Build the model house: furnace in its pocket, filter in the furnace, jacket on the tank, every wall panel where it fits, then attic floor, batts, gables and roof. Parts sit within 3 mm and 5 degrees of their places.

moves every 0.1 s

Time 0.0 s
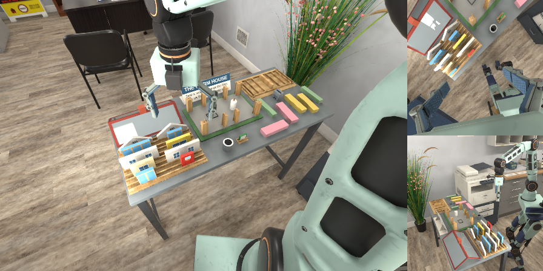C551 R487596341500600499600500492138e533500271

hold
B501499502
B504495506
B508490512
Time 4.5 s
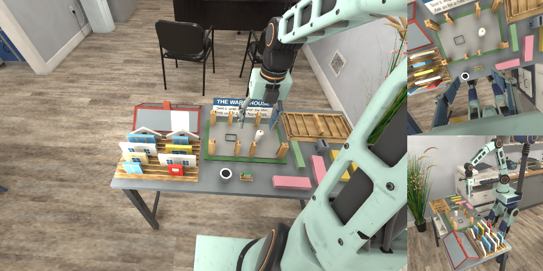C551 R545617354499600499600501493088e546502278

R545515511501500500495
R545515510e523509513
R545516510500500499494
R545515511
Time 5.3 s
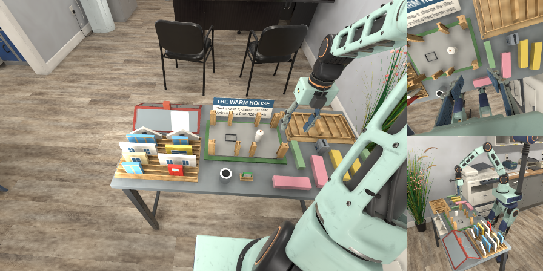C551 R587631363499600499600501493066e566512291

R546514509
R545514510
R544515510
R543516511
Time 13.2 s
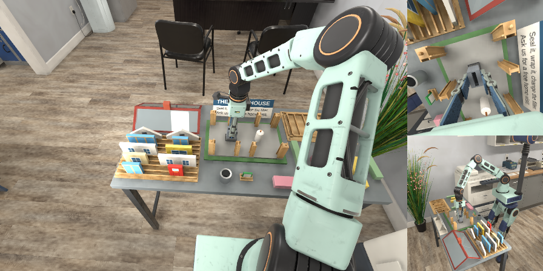C551 R531663388501600500507500600031e561539323

hold
R500501500
R500502501
R500504501
R500505501
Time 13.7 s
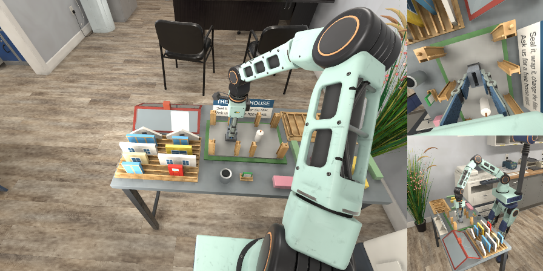C551 R531663388501600500507500600031e561539324

R500506501
R501506501
R501505500
R500503500
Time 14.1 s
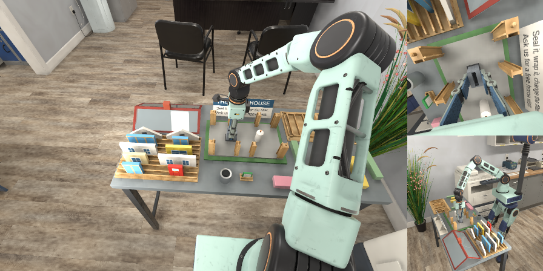C551 R531666388501600500507500600031e561541325

hold
hold
hold
R501500500500500500515
hold
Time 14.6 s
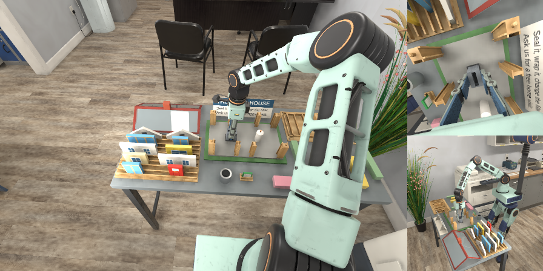C551 R531667388501600500507500600032e561541325

R500500500
hold
hold
hold
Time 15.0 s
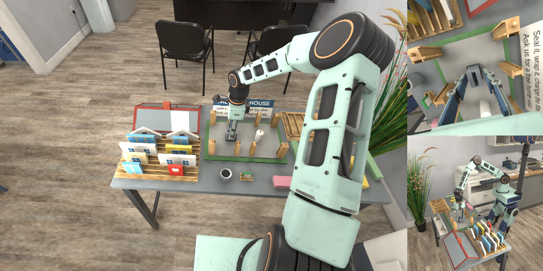C551 R531667388501600500507500600047e561541325

R500493500
R500484500
R500473500
R501467498
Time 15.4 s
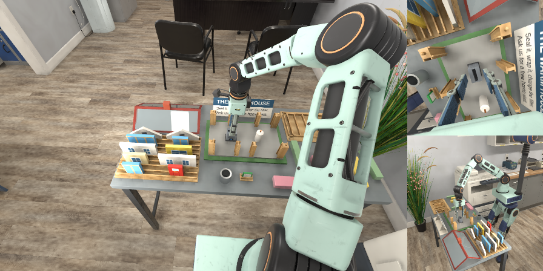C551 R531658388501600500507500600047e561537322

R503462490
R505461480500500500497
R509472466
R512486455499500500494
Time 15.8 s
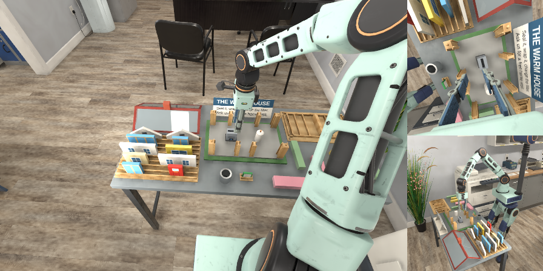C551 R534644377501600501507499600040e562525311

R513496450e508476467
R513500450499500500497
R513502451
R513503451499500500497
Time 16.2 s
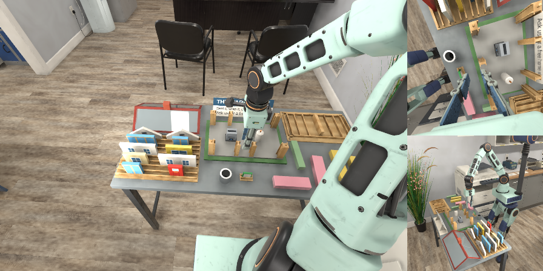C551 R539644355501600501507499600031e563514296

R513510454
R511519459
R507532474
R504543488
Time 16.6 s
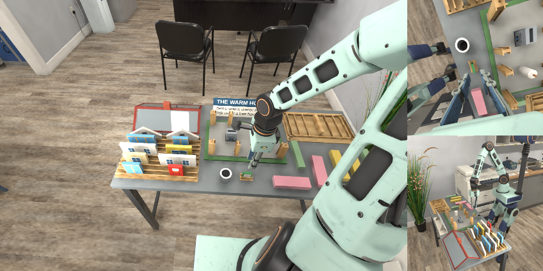C551 R544655341501600501507499600030e563511291

R501544496
R500536499
R500527500
R500518501
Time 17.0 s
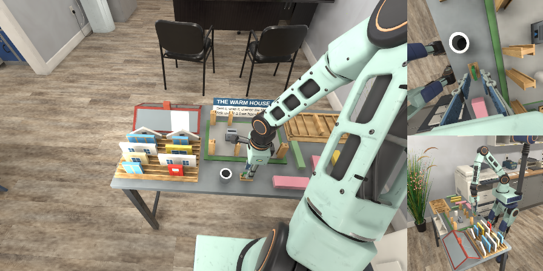C551 R544669340501600500507500600030e563520304

R499508500
hold
R500500500
hold
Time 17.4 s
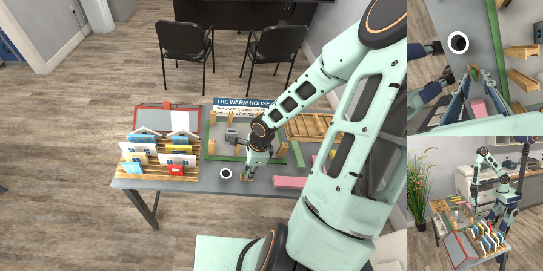C551 R544671340501600500507500600030e562521306

hold
hold
R500500499500500500492
R500500499500500500470
hold
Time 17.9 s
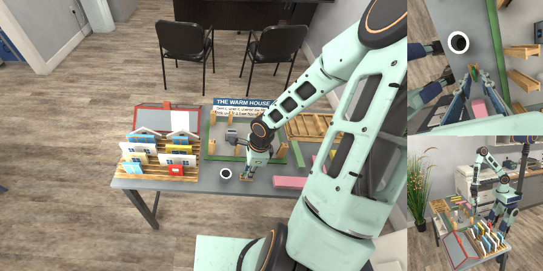C551 R544671340501600500507500600025e562521306

hold
hold
hold
hold
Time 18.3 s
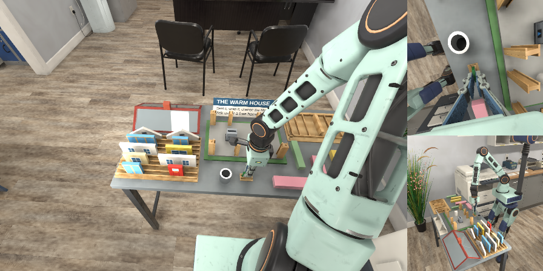C551 R544671340501600500507500600007e562521306

hold
hold
R499493500
R499484500
R500475500
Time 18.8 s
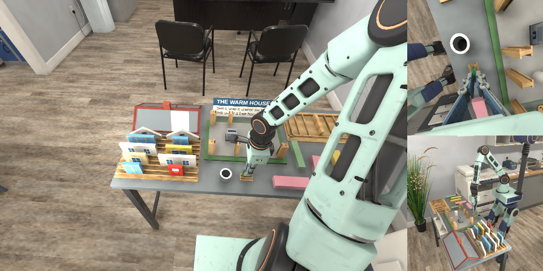C551 R543666340501600500507500600007e562519303

R500468500
R499460500
R498455502
R497455510
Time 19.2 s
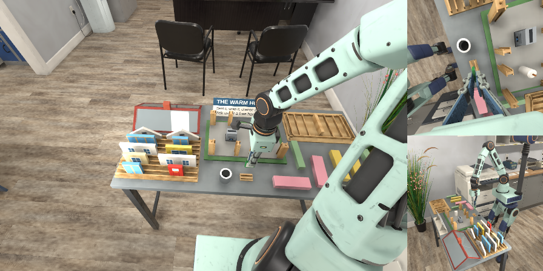C551 R543651340501600501507499600007e562510289

R495460521
R491475534e506505507
R488489544
R488498548
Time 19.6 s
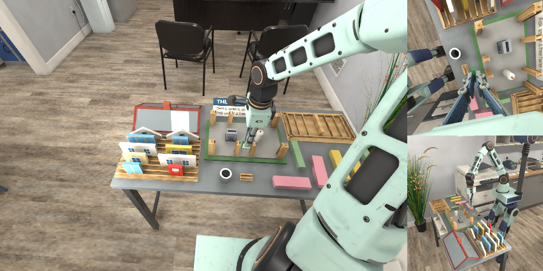C551 R539639356501600499507501600007e563511290

R488500549
R488500549
R488501548
R489506546
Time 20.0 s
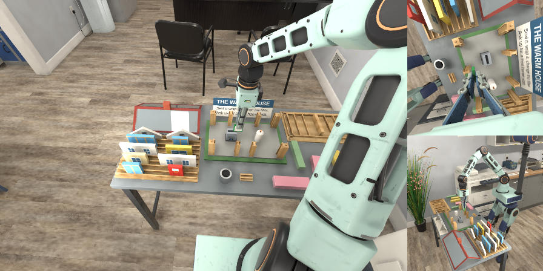C551 R534639377501600499507501600007e563521306

R490515541
R493525528
R497531514
R500526505
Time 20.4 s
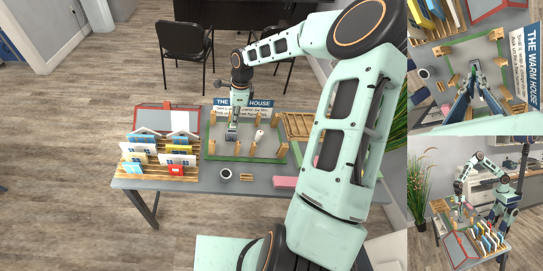C551 R531650388501600499507501600007e561532318

R500519502
R501510500
hold
R500499500
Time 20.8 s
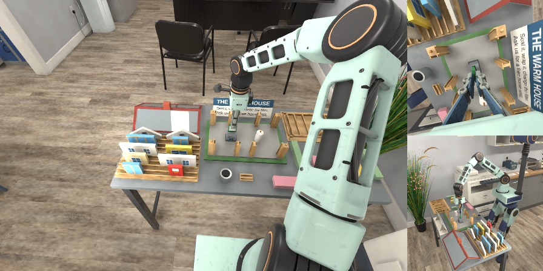C551 R531654388501600500507500600007e561534320

hold
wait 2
R501501500
R501503501
R501503501
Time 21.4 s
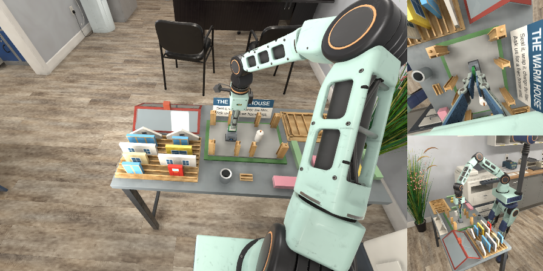C551 R532654388501600500507500600007e561535320

R500502501
hold
R500501500
hold
hold
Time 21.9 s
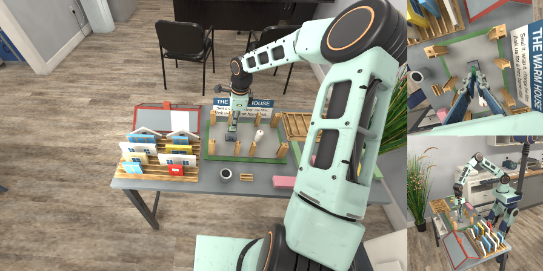C551 R532655388501600500507500600007e561535320

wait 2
R500501499
hold
R500501500
R500502500
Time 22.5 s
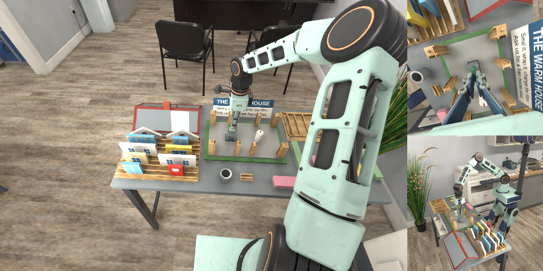C551 R532655388501600500507500600007e561535320

R500504500
R499504500
R499504500
R500504500
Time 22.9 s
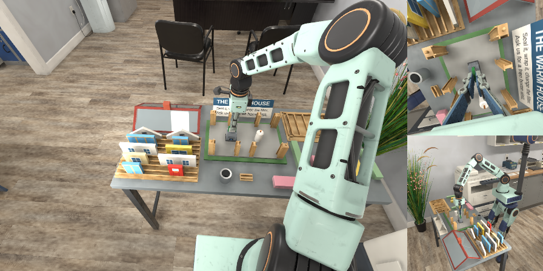C551 R531657388501600500507500600007e561536321

R501505501
R501505501
R500504500
R500502500
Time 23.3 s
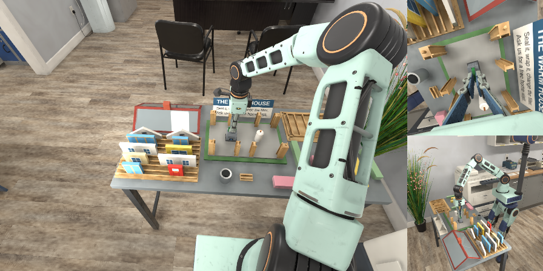C551 R532659388501600500507500600007e561537322

R500501500
hold
hold
R500500500500500500517
hold
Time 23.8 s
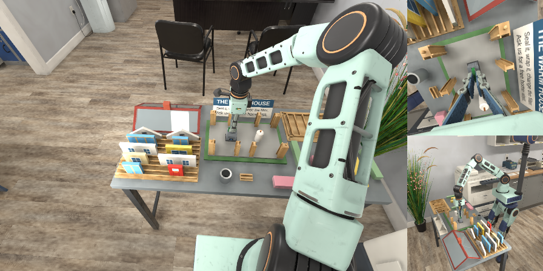C551 R532659388501600500507500600013e561537322

hold
hold
hold
hold
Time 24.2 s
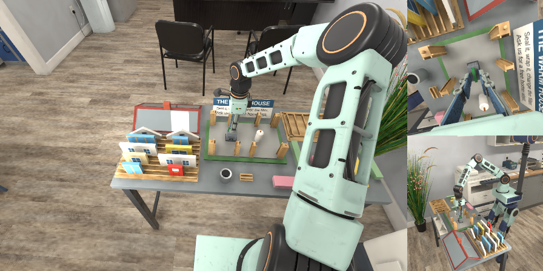C551 R532659388501600500507500600024e561537322

R500494499
R500485499
R499475496
R498469492500500500506
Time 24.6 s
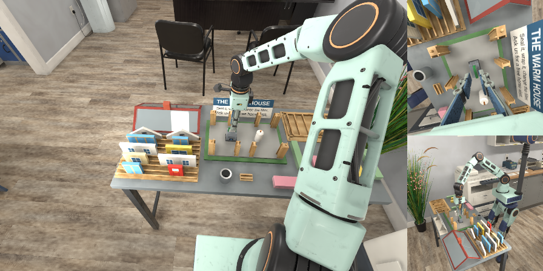C551 R531651387501600500507500600024e561533319

R496470480e503477478
R494475466499500500519
R492485456
R490495453499500500515
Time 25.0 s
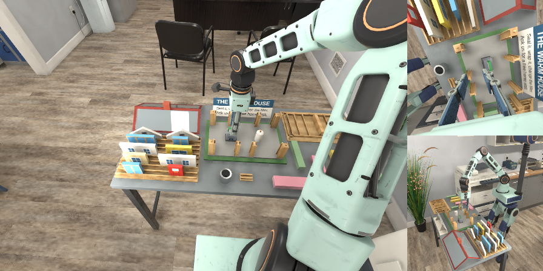C551 R528643372501600501507499600048e561522308

R489500452
R488501452499500501511
R489501453
R490503455
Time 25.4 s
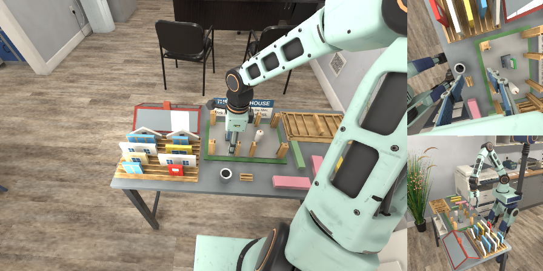C551 R524643354501600501507499600066e557512296

R491514459
R493527467
R496539480
R497544491
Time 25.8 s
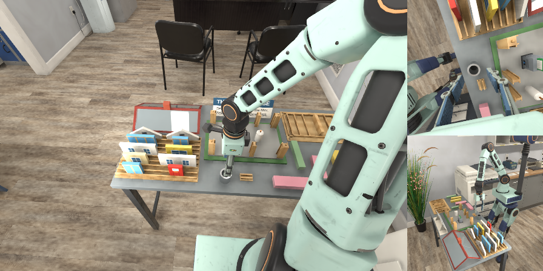C551 R521656339500600500507500600066e553512297

R498542497
R499536499
R500526500
R500517501
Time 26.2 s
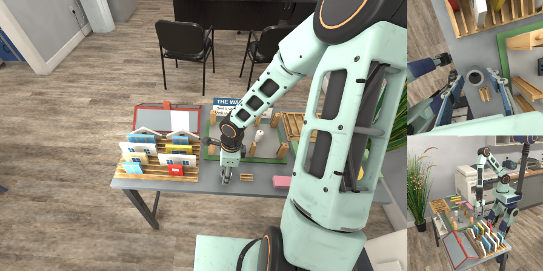C551 R520670338500600499507501600066e549520310

R500508500
R500502500
hold
hold
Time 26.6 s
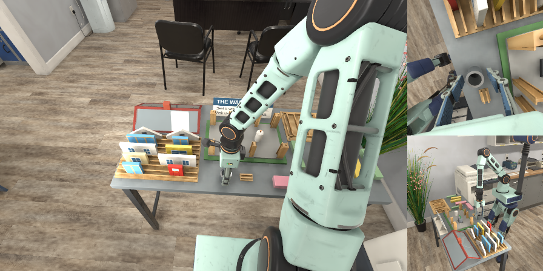C551 R520672339500600500507500600066e547521312

R502500499500500500492e505501500
R503500499500500500473
hold
hold
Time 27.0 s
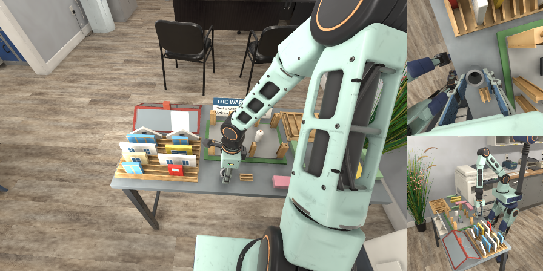C551 R521672338500600500507500600045e549521312

hold
hold
hold
R500492500
R500483500
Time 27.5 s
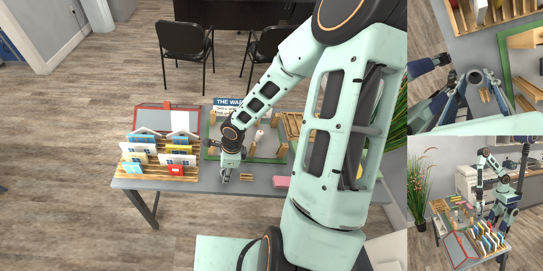C551 R521670338500600500507500600045e549521310

R502474499
R502467500
R502458500
R502452500
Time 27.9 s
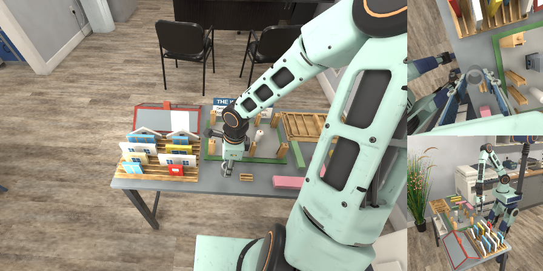C551 R522659338500600500507500600045e553513298

R506453505
R511460514
R520473526
R528488535
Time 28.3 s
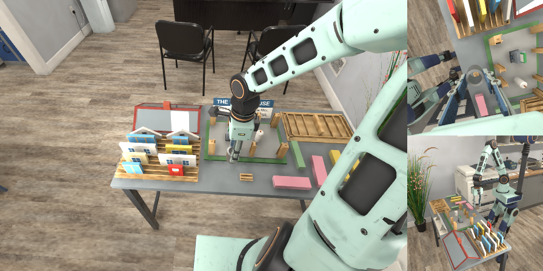C551 R525639343500600500506500600045e556507286

R532497540
R533500540
R533501539
R533501539
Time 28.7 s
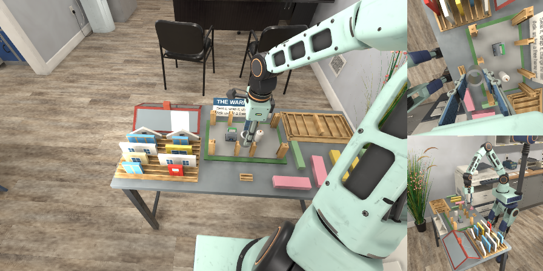C551 R539638359500600499507501600045e565514294

R533500539
R531500538
R531504537
R530509535e516526520
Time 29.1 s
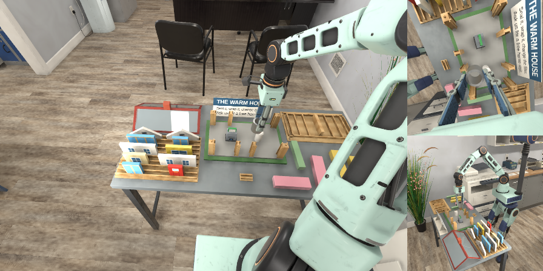C551 R553638376500600499507501600045e572523303

R522518526
R514525517
R506524508
R502518503
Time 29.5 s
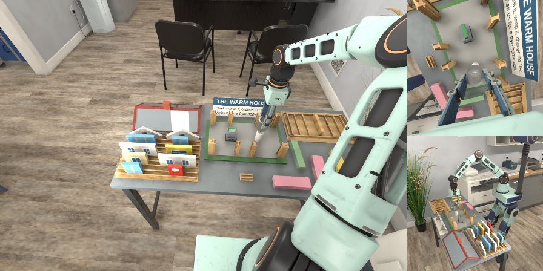C551 R562647386500600499506501600045e577533310

R501510500
R501504500
R501503500
R500504499
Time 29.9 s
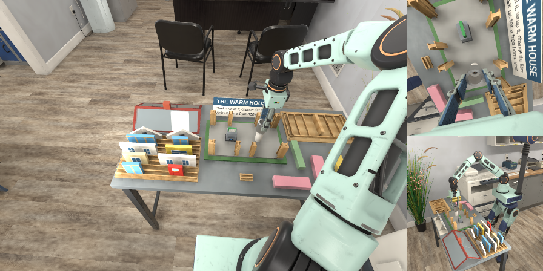C551 R563651386500600500507500600045e577534311

R500505500
R500505500
R500504500
R500503499
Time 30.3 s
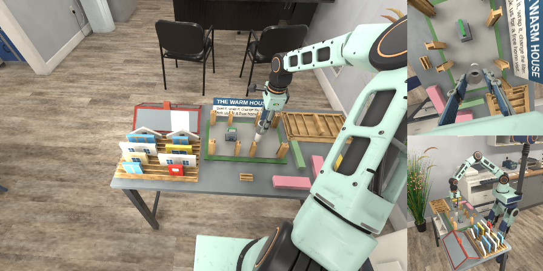C551 R563653386500600500507500600045e577535312

hold
hold
hold
R500501500
R499502500
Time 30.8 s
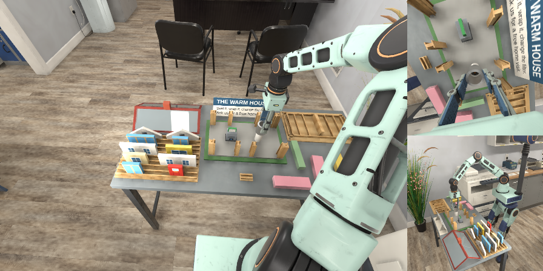C551 R563653386500600500507500600045e577535312

R499503500
R500504500
R500504500
R500503500
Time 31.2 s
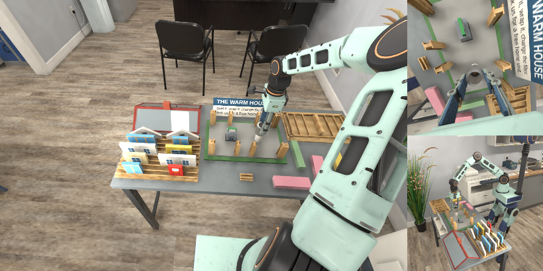C551 R563655386500600500507500600045e577536313

R499503499
R499504500
R500507500
R501509500
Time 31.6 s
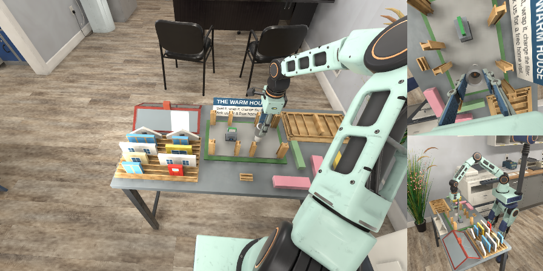C551 R562657386500600500507500600045e577537313

R501511500
R501511500
R500512500
R499512499
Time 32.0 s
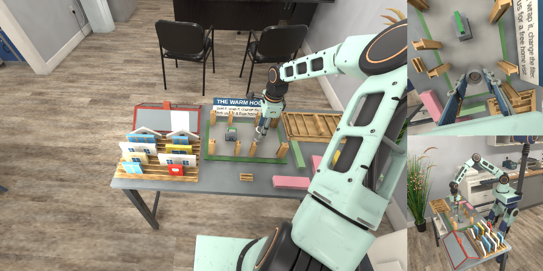C551 R563662386500600500506500600045e578539315

R499511500
R500509500
R500506500
R500504500
